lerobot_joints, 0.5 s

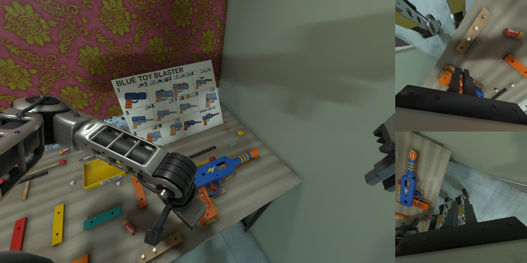R joints -19 126 23 130 -63 70 -117, 322 -269 287, 0 0 -100, -26 -97 0, 15. L joints 71 33 -103 132 -118 84 74, 253 85 86, 0 0 -100, 47 88 0, 8. Torso joints 470. Base. Head 12 45. Camera 119 17 545, 69 15 -71, 21 -98 0
{"right_j1.pos": -18.7, "right_j2.pos": 125.8, "right_j3.pos": 22.9, "right_j4.pos": 129.7, "right_j5.pos": -62.7, "right_j6.pos": 69.5, "right_j7.pos": -117.1, "right_grip.pos": 14, "left_j1.pos": 70.6, "left_j2.pos": 33.0, "left_j3.pos": -102.6, "left_j4.pos": 131.5, "left_j5.pos": -117.7, "left_j6.pos": 84.2, "left_j7.pos": 73.5, "left_grip.pos": 7, "t1.pos": 469.5, "forward.pos": 0.0, "left.pos": 0.0, "turn_left.pos": 0.0, "pan.pos": 12.1, "tilt.pos": 45.0}

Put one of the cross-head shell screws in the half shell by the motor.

{"right_j1.pos": -18.8, "right_j2.pos": 125.8, "right_j3.pos": 22.9, "right_j4.pos": 129.7, "right_j5.pos": -62.8, "right_j6.pos": 69.4, "right_j7.pos": -117.1, "right_grip.pos": 14, "left_j1.pos": 69.7, "left_j2.pos": 30.6, "left_j3.pos": -98.2, "left_j4.pos": 124.6, "left_j5.pos": -115.3, "left_j6.pos": 85.4, "left_j7.pos": 89.7, "left_grip.pos": 6, "t1.pos": 470.3, "forward.pos": 0.0, "left.pos": 0.0, "turn_left.pos": 0.0, "pan.pos": 12.1, "tilt.pos": 45.0}
